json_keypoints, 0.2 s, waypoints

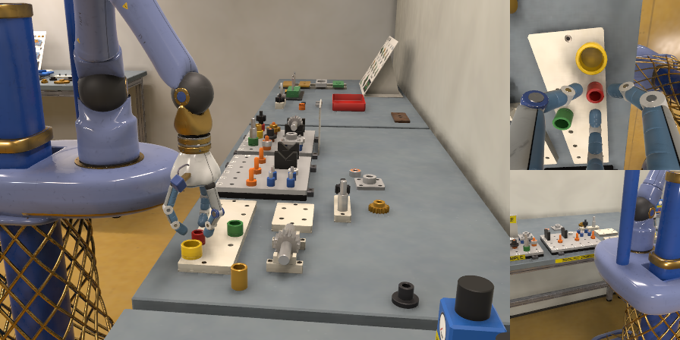R 334 -254 37, 0 0 -100, -82 57 0, 38, tips 0 -27 146, 23 14 146, -23 14 146. Base. Camera 578 -1182 446, -14 94 -30, 99 14 -1
{"arm": {"points": [334.4, -254.4, 157.0, 358.2, -270.5, 36.9, 310.1, -237.3, 37.1], "thumb": [0.0, -27.2, 146.5], "index": [23.2, 14.0, 146.1], "middle": [-23.4, 14.1, 146.3]}, "base": [0.0, 0.0, 0.000]}

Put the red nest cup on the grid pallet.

{"arm": {"points": [334.4, -254.4, 151.3, 358.2, -270.5, 31.2, 310.2, -237.3, 31.4], "thumb": [0.0, -27.0, 146.5], "index": [23.2, 13.5, 146.1], "middle": [-22.9, 13.7, 146.2]}, "base": [0.0, 0.1, 0.000]}
